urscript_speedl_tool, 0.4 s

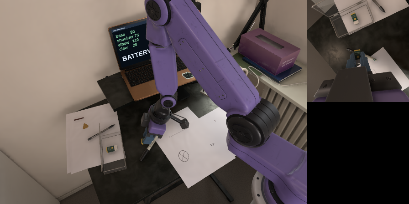R -82 653 441, -39 92 -1, -1 0 100, 18. Camera 737, -7 73 68, 100 9 0

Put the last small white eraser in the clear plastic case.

speedl(in_tool([0.156, -0.056, 0.087, 0.17, 0.60, -0.31]), a=5)
rq_move(222)
